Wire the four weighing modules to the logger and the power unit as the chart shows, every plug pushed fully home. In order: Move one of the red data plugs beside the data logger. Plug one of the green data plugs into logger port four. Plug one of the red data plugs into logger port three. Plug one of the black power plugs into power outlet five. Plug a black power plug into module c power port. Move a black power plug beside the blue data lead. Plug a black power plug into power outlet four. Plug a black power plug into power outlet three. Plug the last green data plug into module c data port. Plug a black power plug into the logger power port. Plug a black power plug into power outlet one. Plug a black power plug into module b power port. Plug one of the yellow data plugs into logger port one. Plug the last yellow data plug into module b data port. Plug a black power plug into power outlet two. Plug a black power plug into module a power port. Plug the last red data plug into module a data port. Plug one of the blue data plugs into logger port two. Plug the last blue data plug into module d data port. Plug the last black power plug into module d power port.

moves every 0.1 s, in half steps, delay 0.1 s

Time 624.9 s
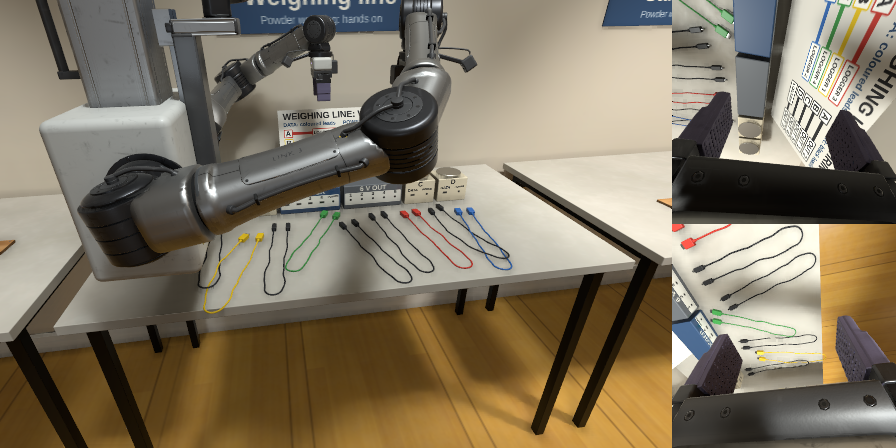C528 R539547450500600500515500401094e522536380 L489551552500600500486500599094e419543575

hold
R493506472e502494465 L503504487500504500500
R482514430500498500500e501480410 L505510470500512500500
R476520400500496500500e495468377 L509514455500516500500
R474522392500496500500e484462371 L509514451500516500500
R472526397500496500500e470460376 L509512455500518500500
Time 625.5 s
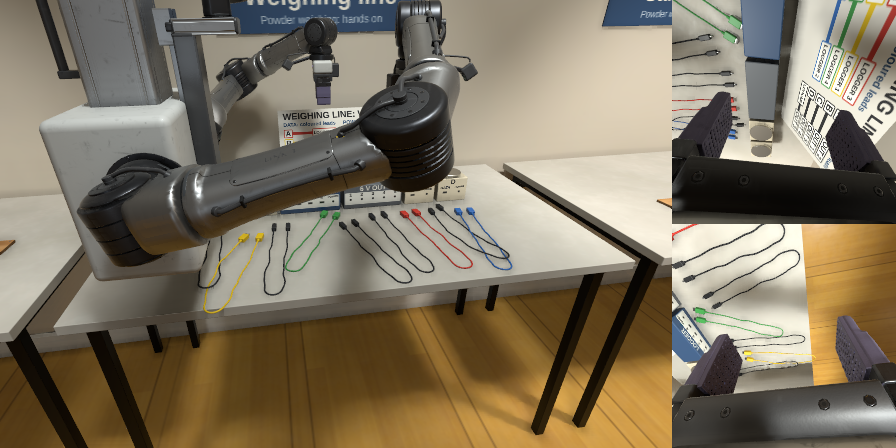C528 R535550436501600500517500401094e522532364 L491553545501600500495500600094e421542575

R471528398499496503500e468476384 L510512457500518500500
R470528396499496503500e471502389 L510512454500518500500
R471528396500494500500e473520395 L509512453500518500500
R471528396e468528397 L509512455498516501500
R471526396501496502500e462528398 L509512455498516501500
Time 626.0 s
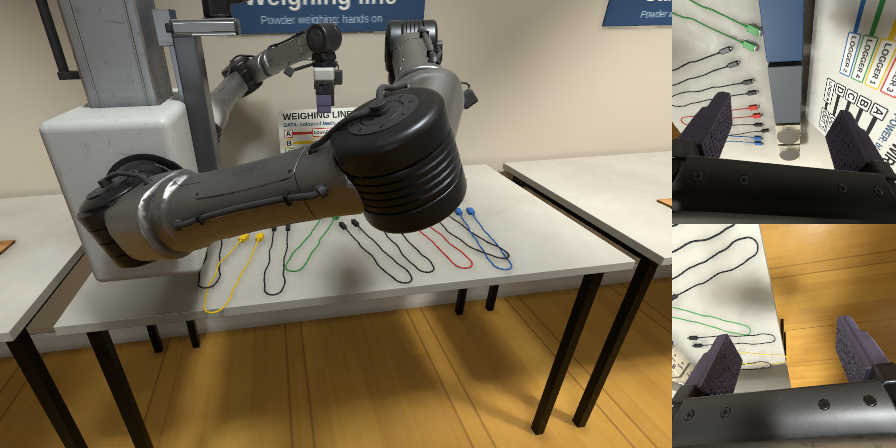C528 R528558409501600500521500402094e514529334 L493556533501600501511499599094e426539573

R473526395499496503500 L509514455500518500500
R473526395498496501500 L510512454500518500500
R472528393498496501500 L510512454500516500500
R472526397500496500500 L511512456500516500500
R471526398500496500500 L510512457500518500500
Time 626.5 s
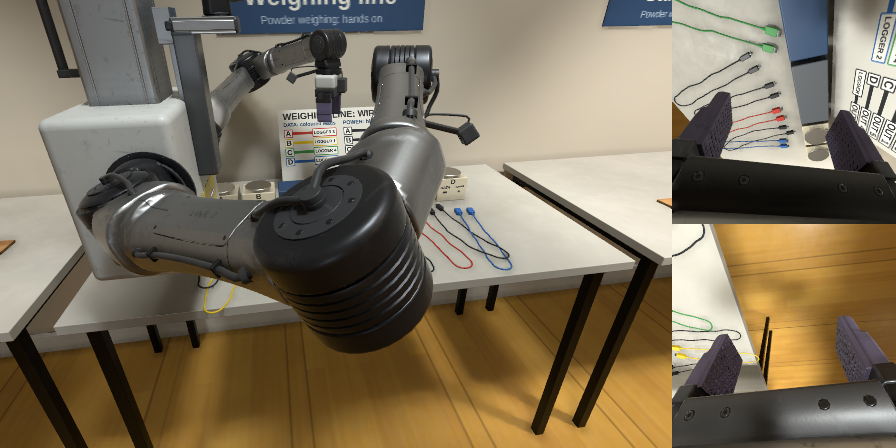C528 R521565381501600500525500403094e502537308 L495560521500600501526499597094e433535571

R470524396498496501500 L507512456500518500500
R472524397498496501500 L507512456500518500500
R475526398500496500500 L509512455500516500500
R474526401500496500500 L509512455498516501500
R474526401498496501500 L508514453498518501500e529484483
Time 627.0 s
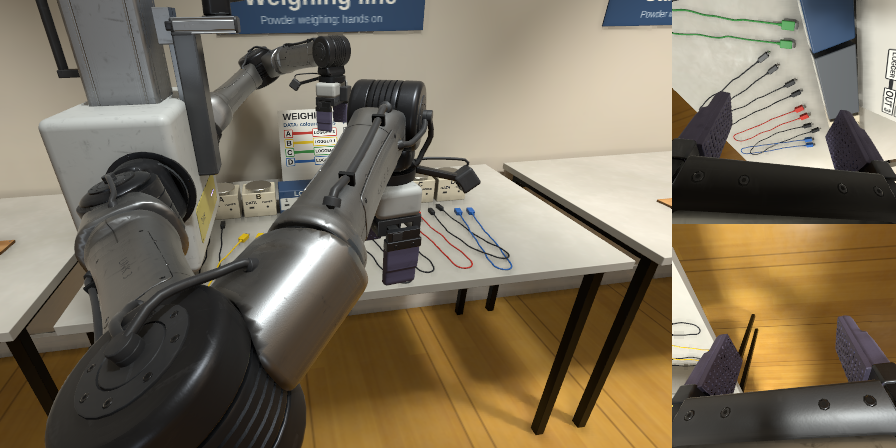C528 R514572354501600500529500404094e480548287 L498563509500600501541499591094e441532568

R474528401498496501500 L509514455499518498500
R472528400500496500500 L507514456499516498500
R478520426500496500500 L503510467500512500500
R489510465 L501506484
R499502494 L502500499500502500500
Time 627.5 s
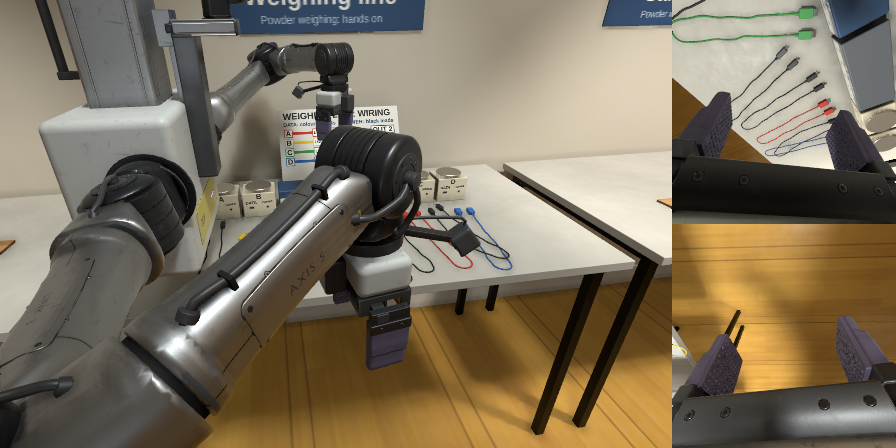C528 R507578331500600500532500405094e455556276 L499566499500600500553500585094e449529564

hold
R501500502
L499502498
hold
Re497492499 Le501494502
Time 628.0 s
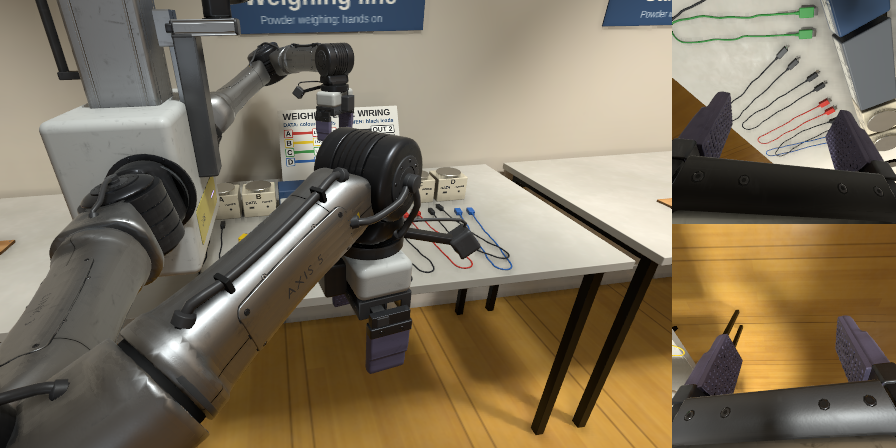C528 R507578331501600500532500405094e454556275 L499566499500600500553500584094e449529564

hold
R500502500e495486498 Le501488502
Re495484498 L500502500e501488502
Re493478499 Le502484504
Re493478499 Le502486504
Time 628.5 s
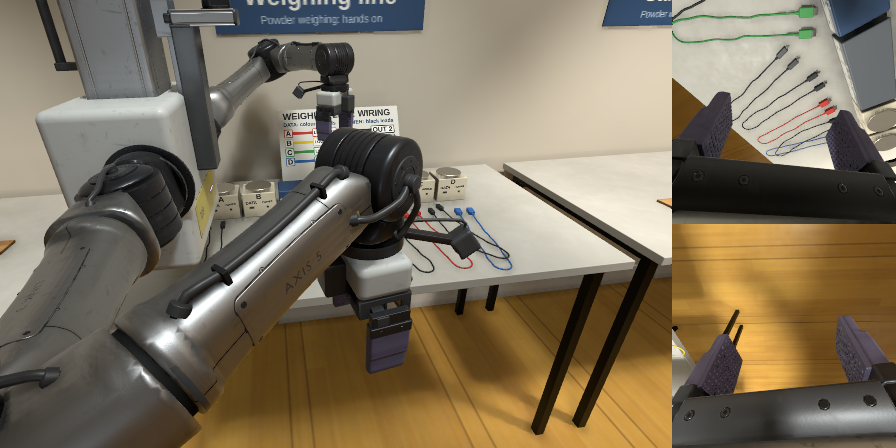C528 R507578331500600500532500405094e453553275 L499566499500600500553500584094e450526564

Re493476499 Le502484504
Re492474497 Le504482503
Re492470497 Le504478503
Re492466497 Le504478503
Re493464499 L500502500e504478503
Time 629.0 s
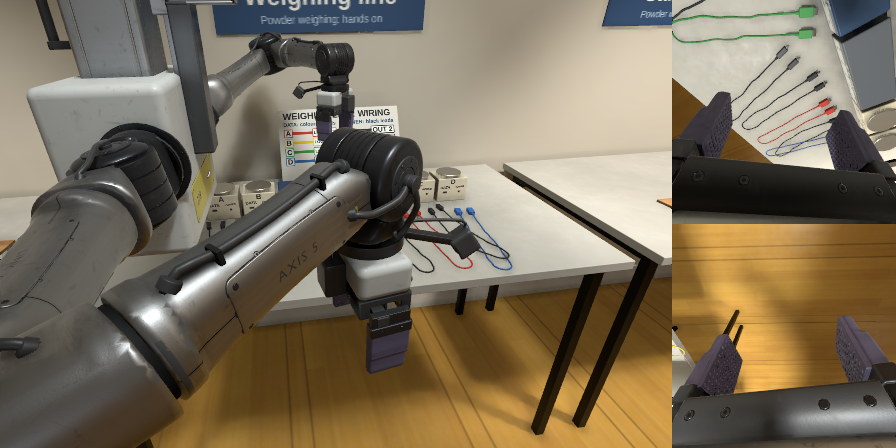C528 R507578331501600500532500405094e451547275 L499566499500600500554500584094e450522565

Re495466498 Le504478503
Re495468498 Le504478503
R500500500e496468500 Le504478503
Re497468499 Le505478502
Re497466499 Le505478502
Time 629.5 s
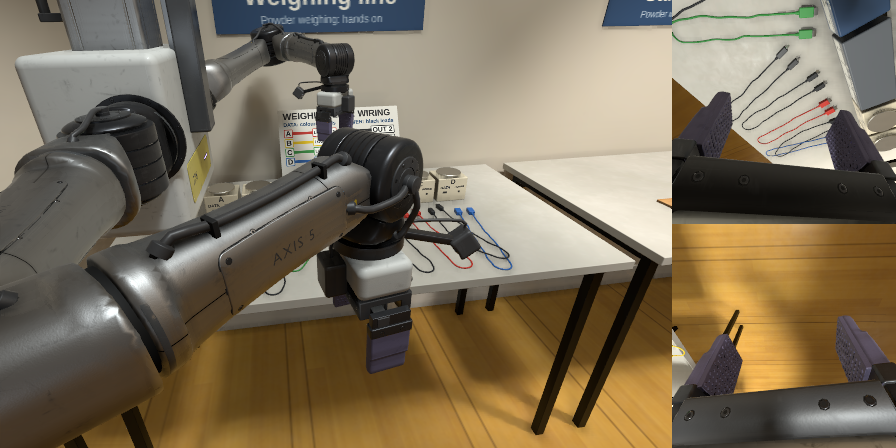C528 R507578331500600500532500405094e450538274 L499567499500600500553500585094e451516566

Re497464499 Le505478502
Re500464500 Le505478502
Re500466500 Le505478502
Re502464499 Le507476501
Re503462501 Le507474501
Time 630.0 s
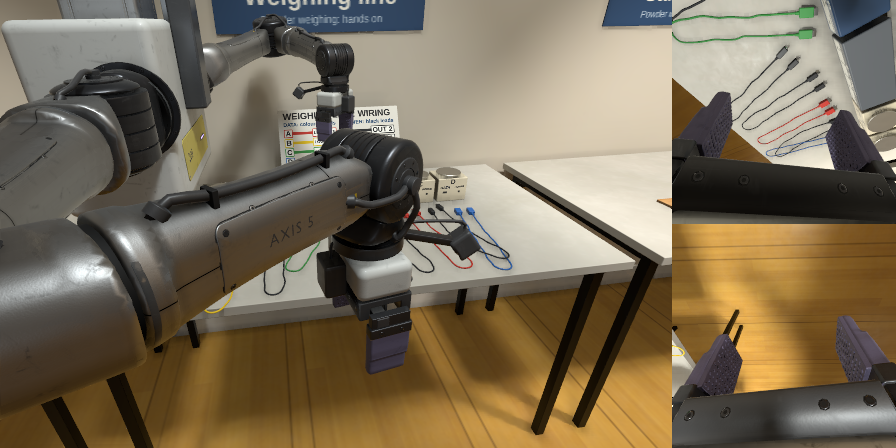C528 R507578331500600500532500405094e449529274 L499567499500600500553500585094e453510566

Re504460500 Le507474501
Re505460502 Le507474501
Re505460502 Le506474499
Re507462501 Le506476499
Re508464503 Le506476499
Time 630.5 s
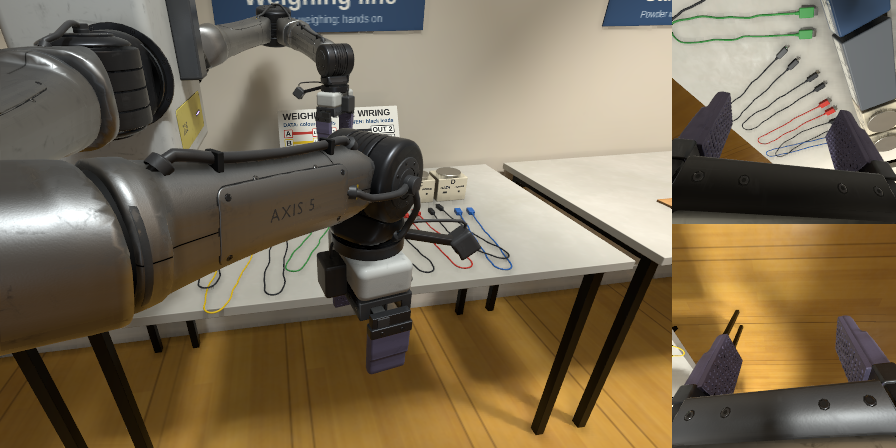C528 R507578331500600500532500405094e451518275 L499567499500600500554500584094e455503566

Re508464503 Le508478498
Re510464502 Le508476498
R500498500e510464502 L500498500e508476498
Re511464503 Le508476498
Re511468503 Le508480498
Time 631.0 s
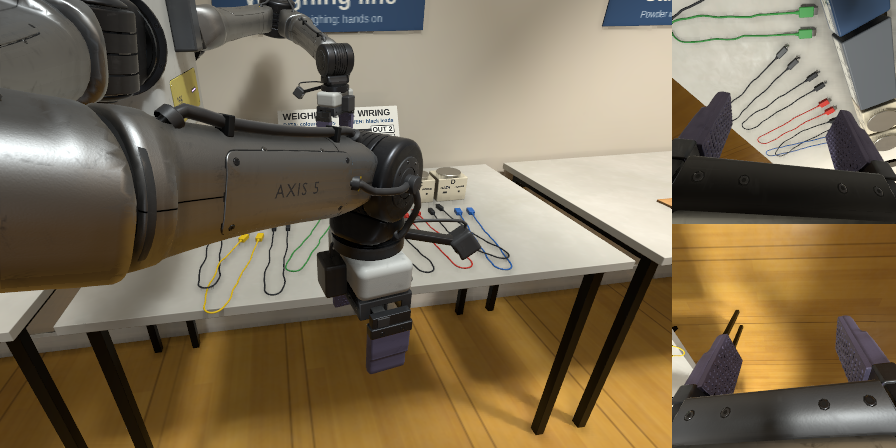C528 R507578331500600500532500405094e453509275 L499566499500600500553500585094e457497565

Re508476503 Le505484497
Re505482502 Le504488498
Re505484502 Le504488498
R500498500
Re503490501 L500498500e502494499
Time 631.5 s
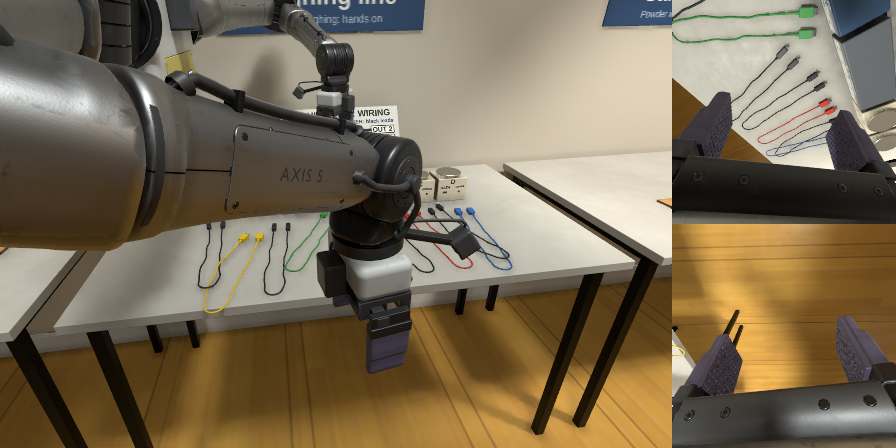C528 R507578331500600500532500405094e455502276 L499566499500600500553500584094e459493565

R500498500 Le502494499
hold
hold
hold
hold
Le496514502
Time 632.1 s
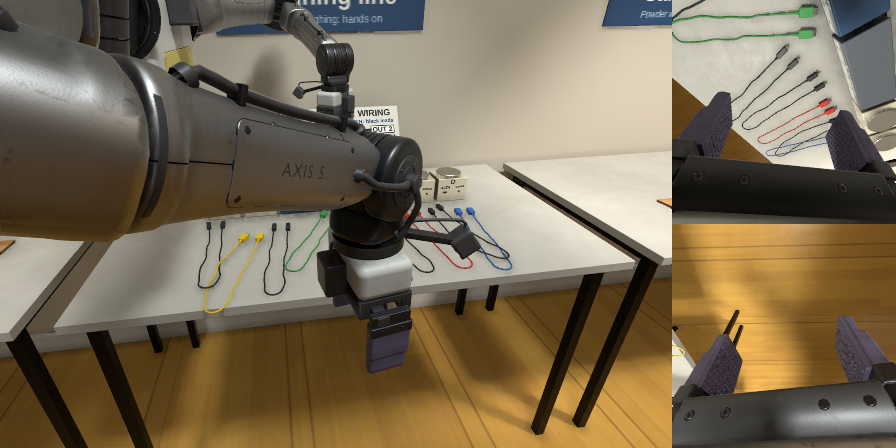C528 R507578331501600500532500405094e456501276 L499566499500600500553500585094e459492565

Le488534508
Re502502499 Le484548508
Le484548508
Le485548505
Le486550503
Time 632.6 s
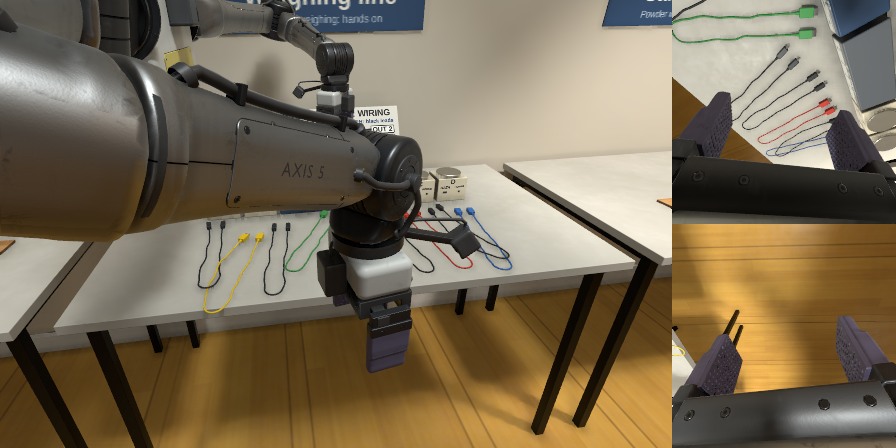C528 R507578331501600500532500405094e456501276 L499566499500600500553500585094e457500566

Le486548503
Le487546500
Le487546497
Le487546497
Le488550495
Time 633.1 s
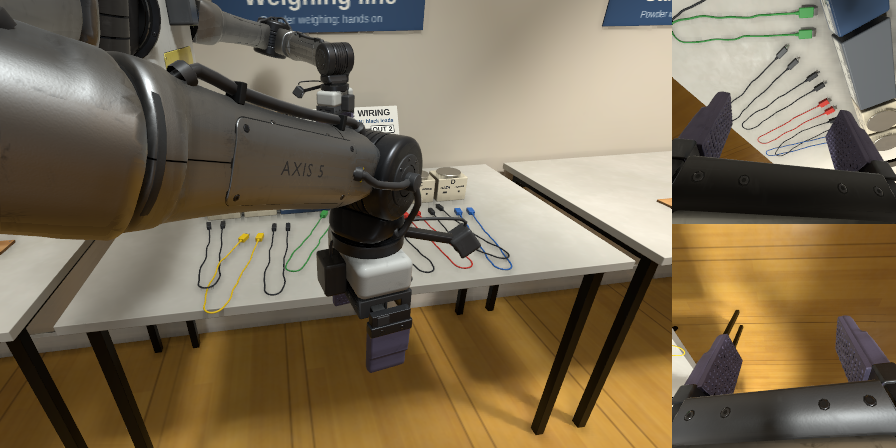C528 R507578331501600500532500405094e456501276 L499566499500600500553500585094e453513566

Le487548493
Le488548490
Le488550490
Le491538491
hold
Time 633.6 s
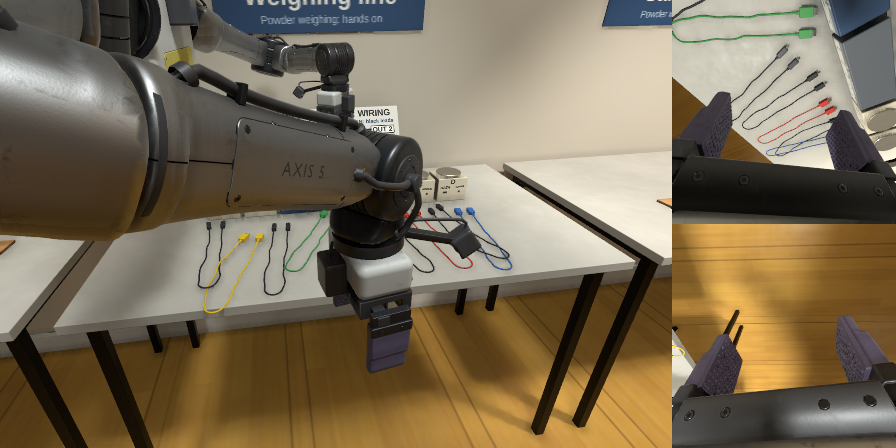C528 R508578331501600500532500405094e456501276 L499566499500600500553500584094e450526564

hold
hold
hold
hold
B505500500
B516500500
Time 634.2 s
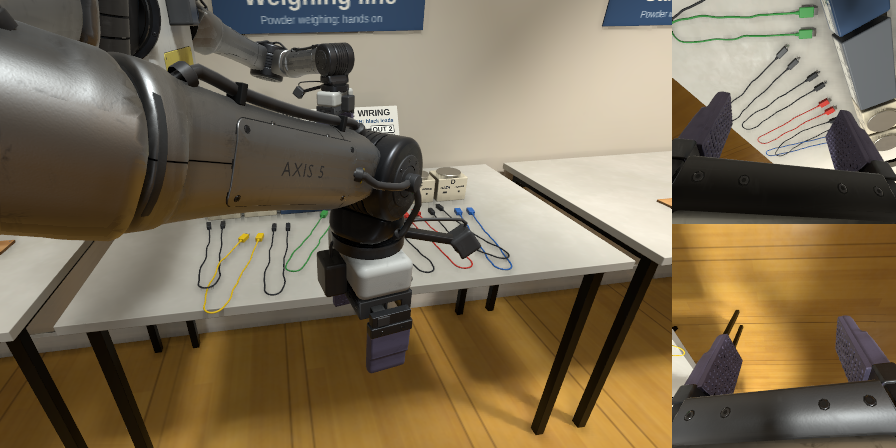C528 R507578331501600500532500405094e456501276 L499566499500600500553500585094e449528564

B532500500
B546500500
B556501500
B558501500
B555500501
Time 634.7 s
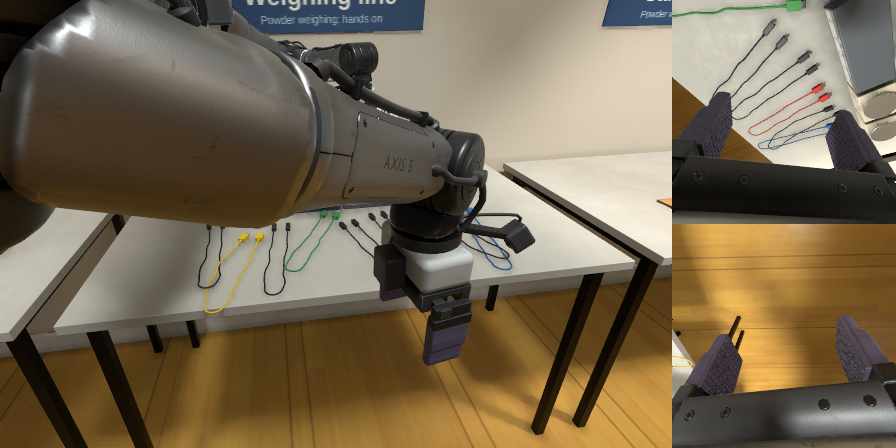C528 R525578334501600500532500405094e474501279 L517566502501600500553500585094e467528567

B546500501
B533500500
B517500500
B505500502
B499500507
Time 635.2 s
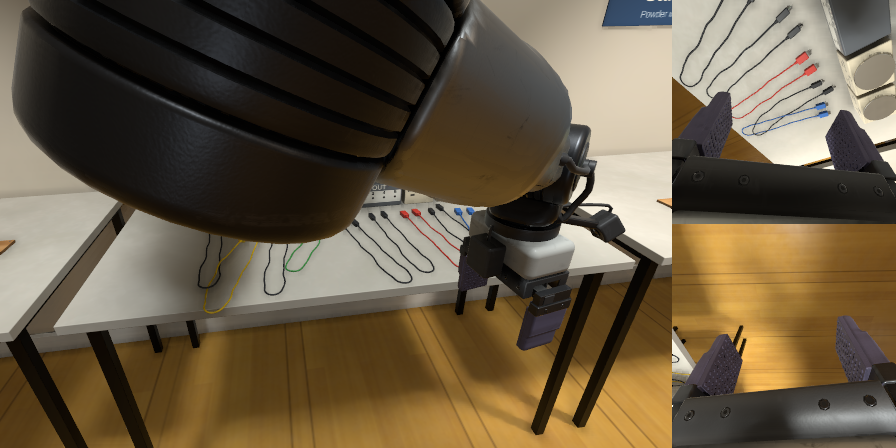C528 R548578338501600500532500405094e495501282 L539566506501600500553500585094e488528570

B498500515
B499500523
B500500531
B501500538
B501500545
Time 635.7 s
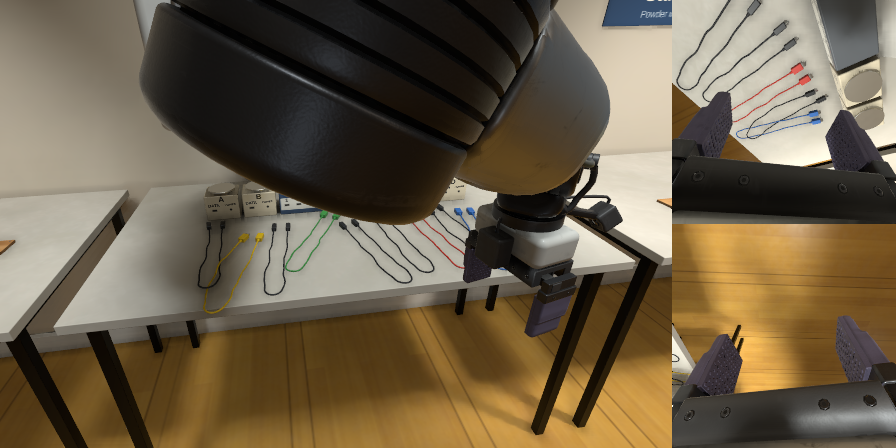C528 R552578344501600500538500408094e504501285 L533566511500600500548500588094e478528572

B501500551
B500500557
B500500563
B500500568
B500500573
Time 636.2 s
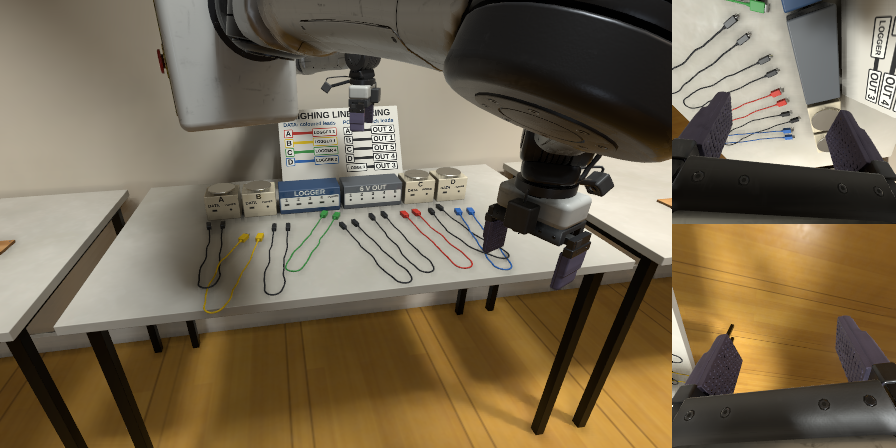C528 R567578365500600500555500417094e531501298 L516566525501600500530500595094e450528575

B500500576
B500500580
B500500582
B500500585
B500500586
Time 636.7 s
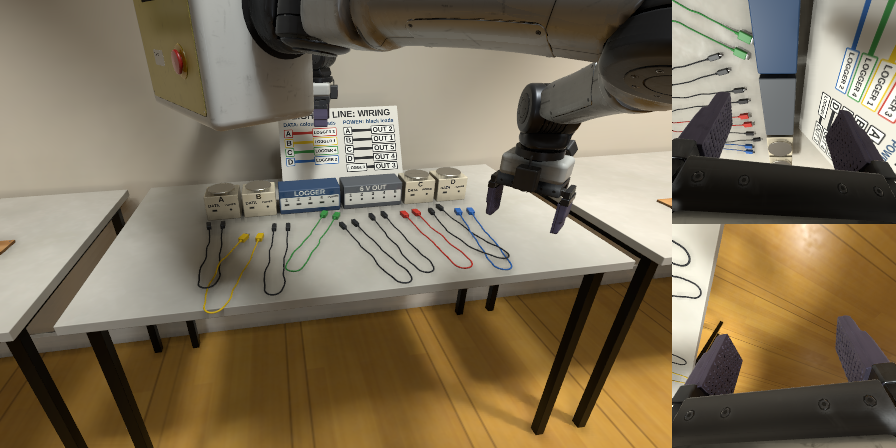C528 R580578400500600500577500436094e565501326 L486566539501600500502500600094e409528568

B500500586
B500500585
B500500584
B500500584
B500500581
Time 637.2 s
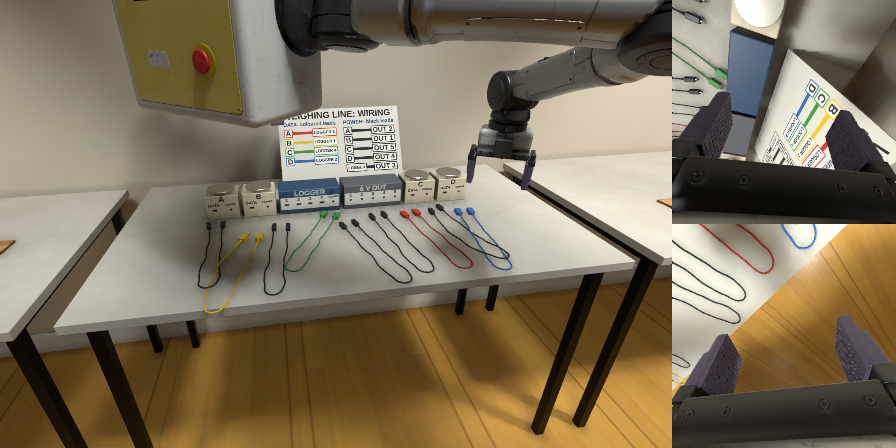C528 R583578441500600500593500463094e591501366 L450566544500600500470500596094e368528548

B500500578
B500500574
B500500569
B500500564
B500500560
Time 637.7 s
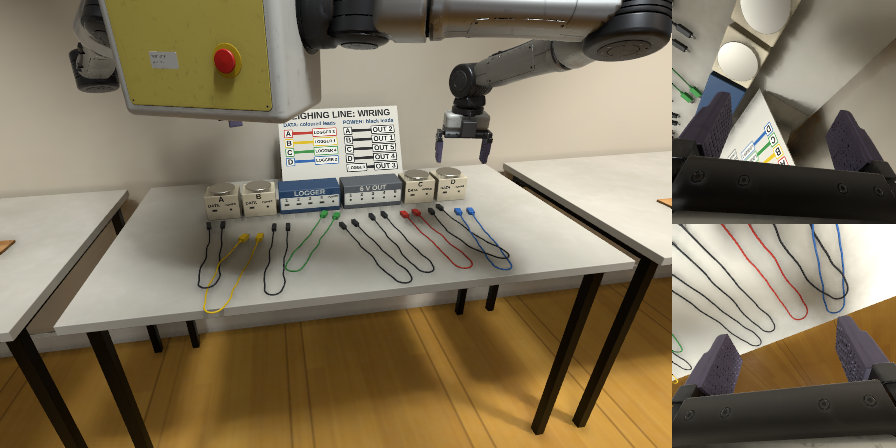C528 R574578478500600500600500490094e603501408 L418566539500600500445500583094e338528520

B500500554
B500500547
B500500540
B500500533
B500500526
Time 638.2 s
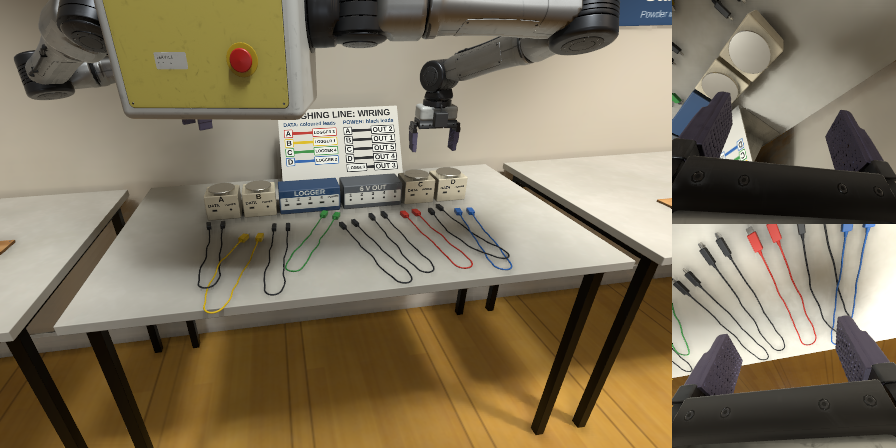C528 R563578500500600500600500509094e605501437 L398566531500600501430500572094e323528497

B500500519
B500500511
hold
hold
hold
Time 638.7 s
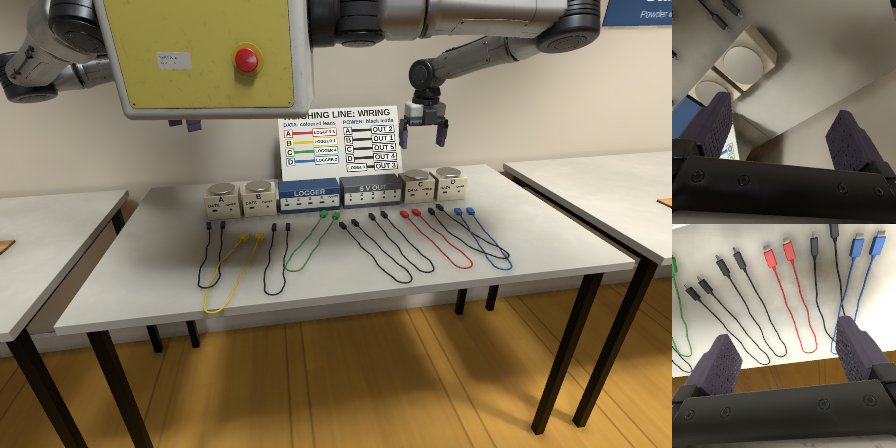C528 R558578507500600500599500515094e604501447 L391566527500600500426500567094e319528489

hold
R500504500500500500460 L495500496502502499500
R500510500500500500460 L491500491501504497500
R497516499500498500460 L485500483502508495500
R497522499 L481500476504512491500
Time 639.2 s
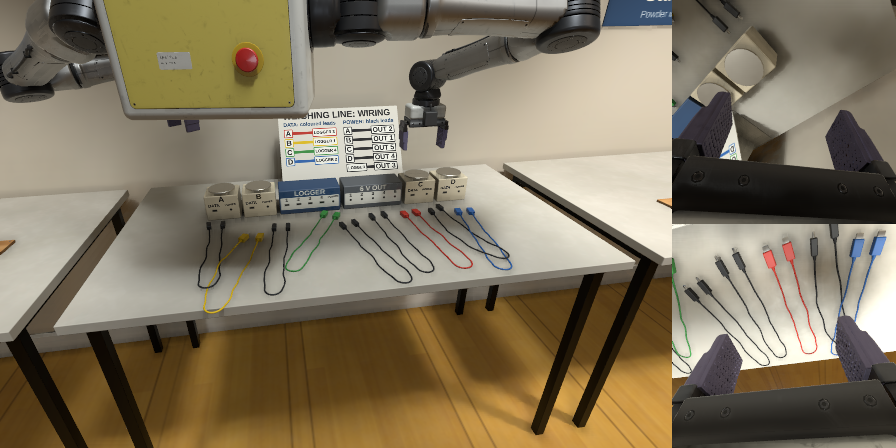C528 R559579507500600501599500515094e604501447 L390566526501600501427500569094e318527488

R496530502500496500500 L475498468506516490500
R496536502500496500460 L468496463507520487500
R496538502500496500460 L464496460507520487500
R497540499500496500464 L462496456507522487500
R497540499 L464496456506522486500
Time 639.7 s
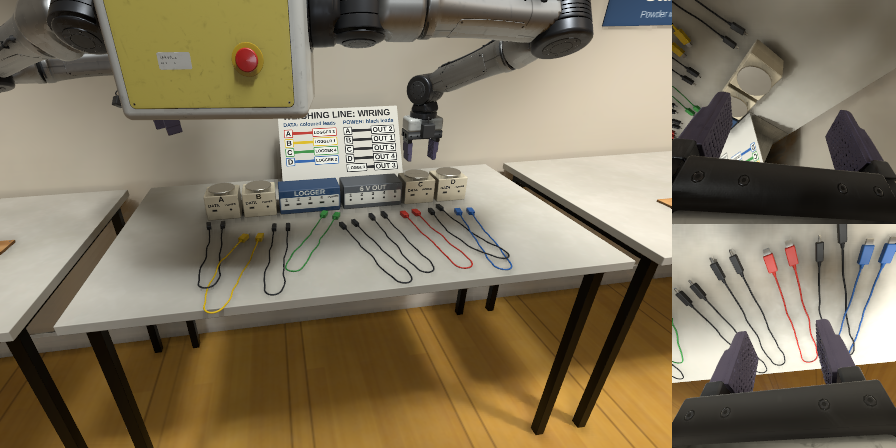C528 R558588507500600500598500519055e603503451 L383566517512599506440503580094e308520473

R496540500500496500500 L464496456508522485500
R494540501 L464494456508522485500
R494542501500496500500 L463494454506522486500
R496542500500496500500 L463496454507520487500
R496540500 L463498454509520487500
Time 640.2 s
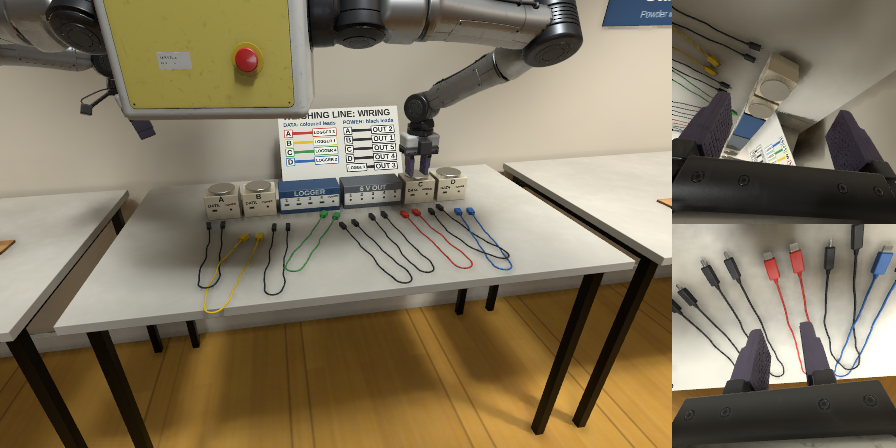C528 R556599507500600500598500522032e602507456 L373564505526596509458503591094e300502452

R497540499500496500500 L466498455508522485500
R497540499 L466498455506522486500
R497540499502496499500 L464498456506522486500
R496538500502496499500 L463496458507520487500
R497532499e493510522 L468496464506516490500
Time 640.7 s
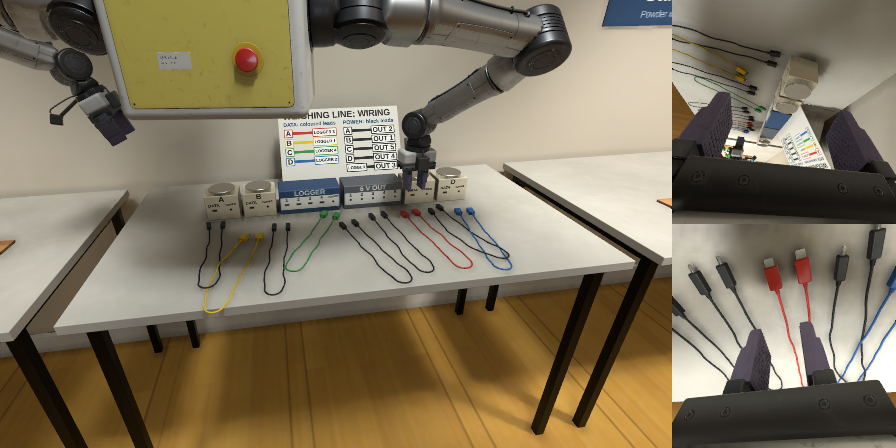C528 R556610507500600501597500525032e600511461 L363564492540591509476501597094e301483435

R498524501500498500500 L477496473504514491500
R501516502500498500500 L486498482504510494500
R500512500 L489500488503508496500
L494500492501504497500
hold
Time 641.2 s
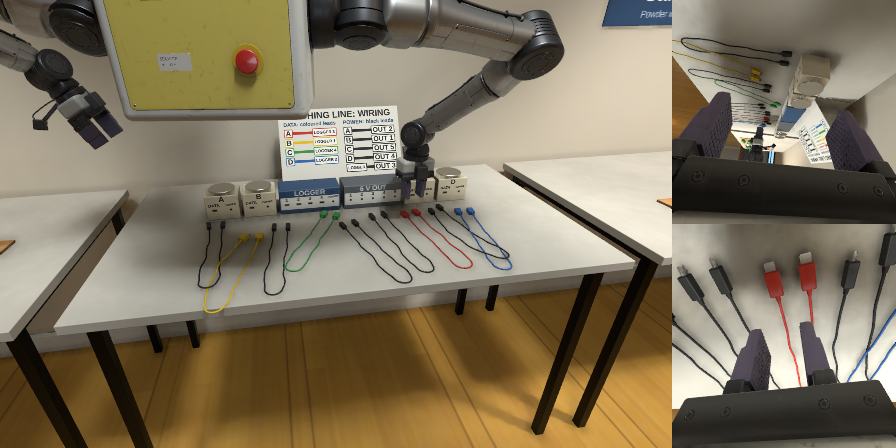C528 R555615507500600501596500527032e599514465 L358563487547588508486499599094e303475428

hold
hold
R499506503
R496512505
R493522508500498500500
R492530511
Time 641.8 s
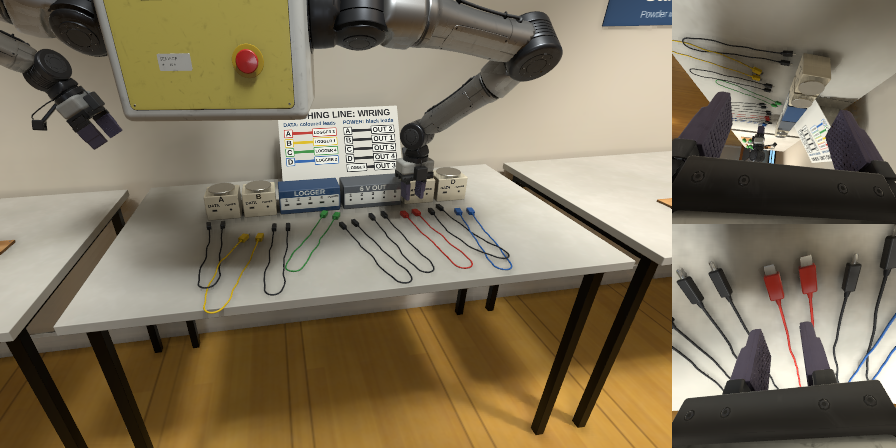C528 R555616508500600501596500527032e598515466 L358563486547588508486499599094e303474427

R490536512
R490536512
R494538510500498500500
R496538509
R496534506
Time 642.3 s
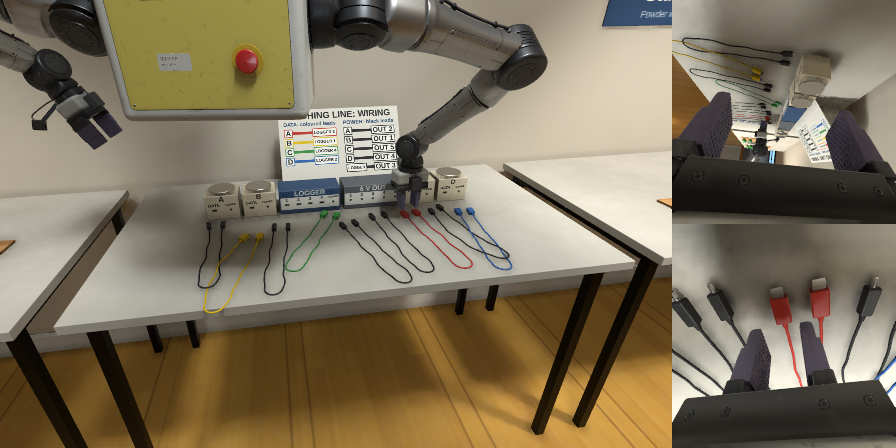C528 R553625510500600500596500528032e595520472 L358563486547588508486499599094e303474427

R497528504
R501522502
R500518500
R499514498
R499508498
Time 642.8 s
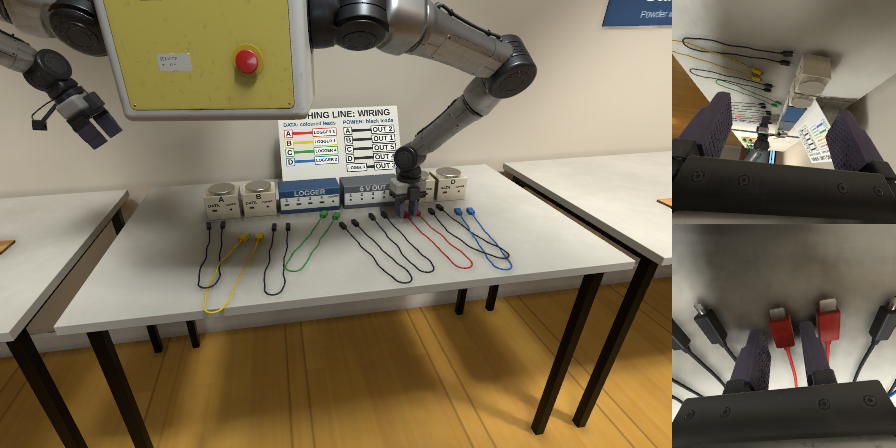C528 R552633511500600500596500529032e592525475 L358563486547588508486499599094e303474427

R502504499
hold
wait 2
R500500500500500500468
hold
hold
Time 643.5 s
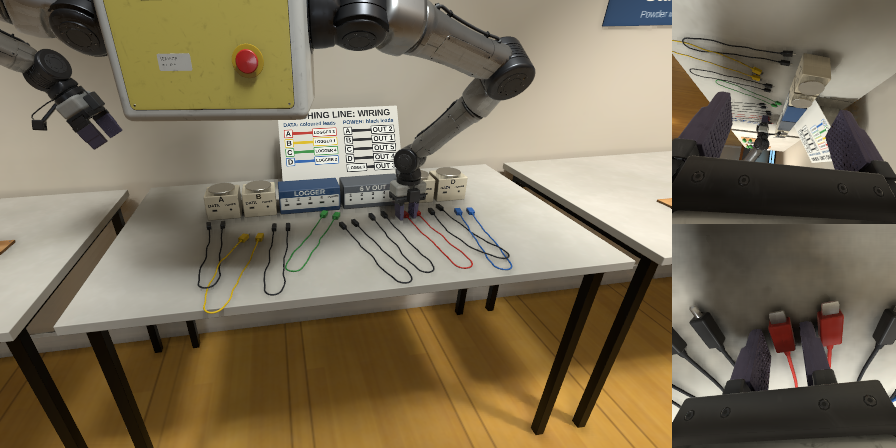C528 R552634511500600500596500529032e592525476 L358563486547588508486499599094e303474427

hold
hold
hold
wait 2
R499490498
R499480498
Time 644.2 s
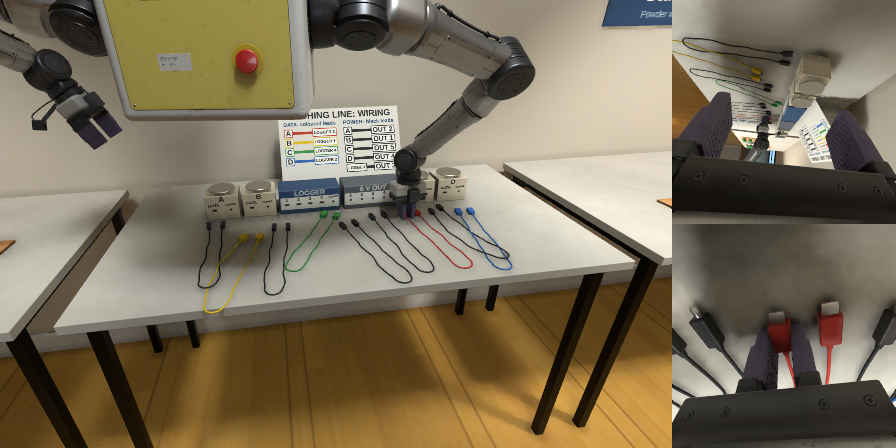C528 R552634511500600501596500529017e592525476 L358563486547588508486499599094e303474427

R502464499
R499452498500502500500
R491442491
R483438480500502500500e516468478
R468444469500502500500
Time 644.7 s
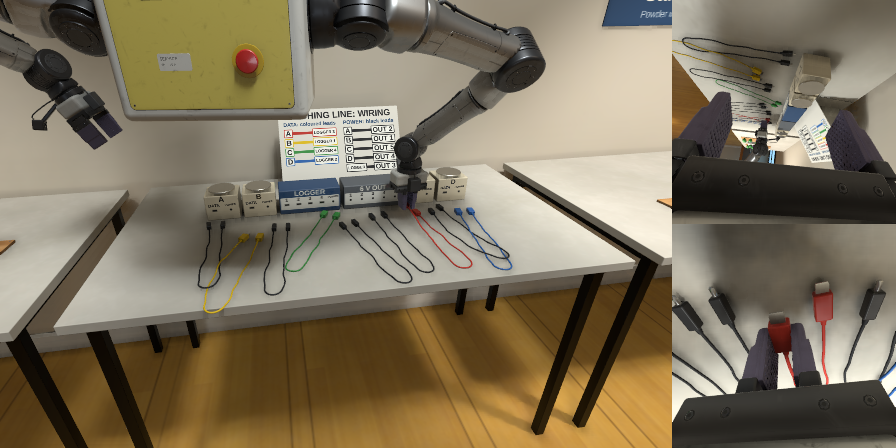C528 R552624510500600501596500528017e595520471 L358563487547588508486499599094e303474427

R458454461
R450466454498502501500
R446472451
R445478449500502500500
R446480451500502500500
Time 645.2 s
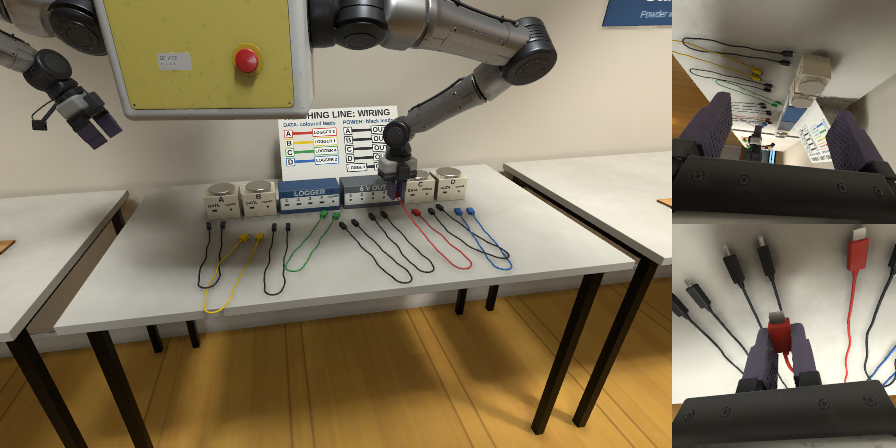C528 R541612499500600500597500526017e597517468 L358563486547588508486499599094e303474428

R443482450500504500500
R441484451
R437488451
R439492455500502500500e478532531
R436498458
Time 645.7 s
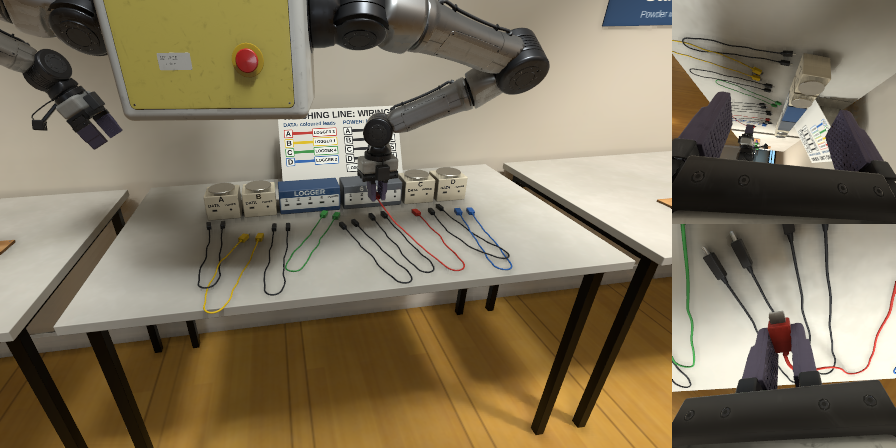C528 R525607486500600501597499524017e595522470 L358563486547588508486499599094e303474427

R433502460498502501500
R431506461498502501500
R431508461
R432510463500502500500
R433510465e440562533
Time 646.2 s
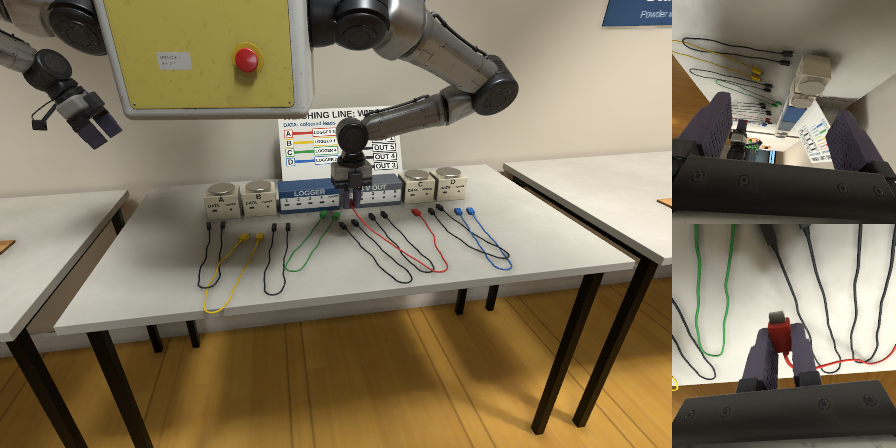C528 R508608476500600500598500522017e585536480 L358563486547588508486499599094e303474428

R431510466500502500500e435562531
R430512468500502500500e430564526
R430516477500502500500e429562523
R432522490500502500500e429554520
R437528512500504500500e437540521
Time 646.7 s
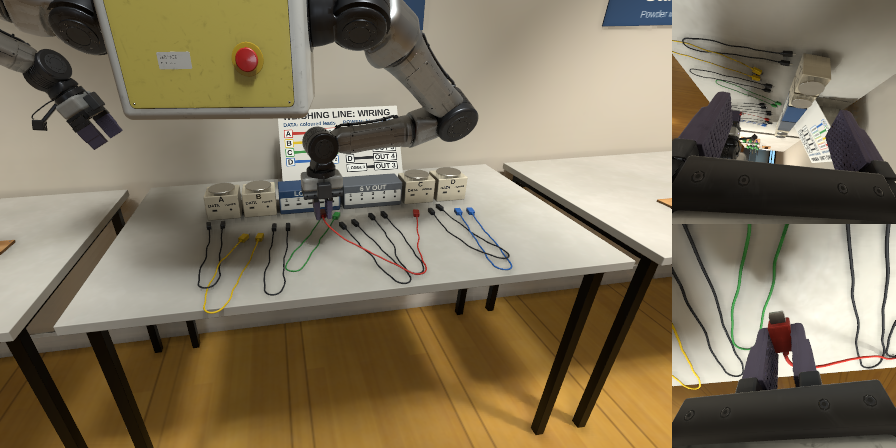C528 R490611467501600501598499520017e567553487 L358563486547588508486499599094e303474428

R445532533e448524522
R461532551499502503500e467506524
R476530564e482494522
R486528570500502500500e489490522
R487526572e487488522
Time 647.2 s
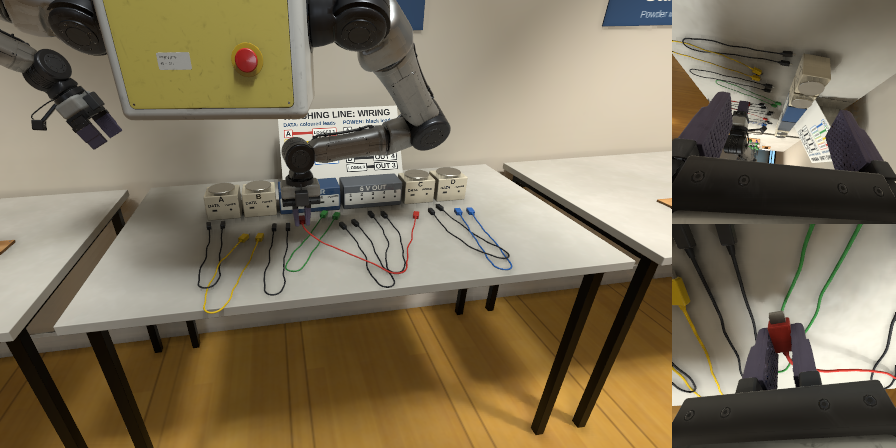C528 R477620476500600500598500518017e555558493 L358563486547588508486499599094e303474428

R490524573500502500500e489488522
R493520573501502502500e490488521
R493514566501502502500e488488520
R491510556500502500500
R491508540
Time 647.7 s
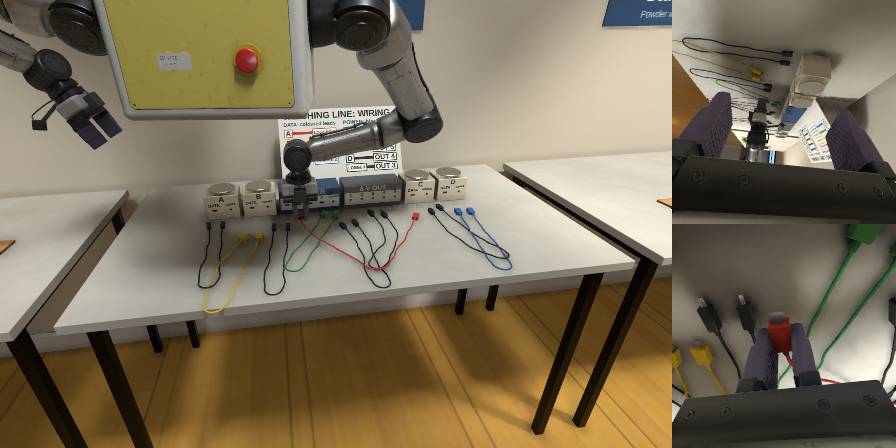C528 R474625495500600500599500516017e552555499 L358563486547588508486499599094e303474428

R495506525
R499502512
hold
hold
hold
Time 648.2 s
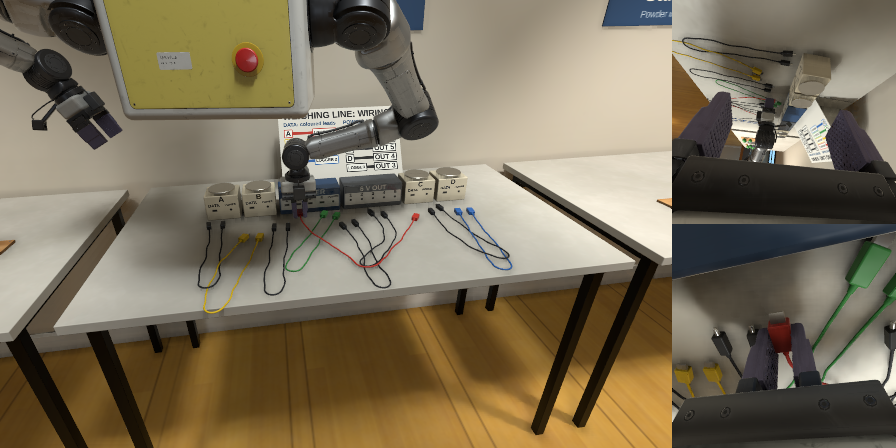C528 R473627501500600500599500516017e550555501 L358563486547588508486499599094e303474428

R500506500502498499500
R502512499502496499500
R502520499500492500500
R502526499500490500500
R502524499500490500500
R502520499500492500500
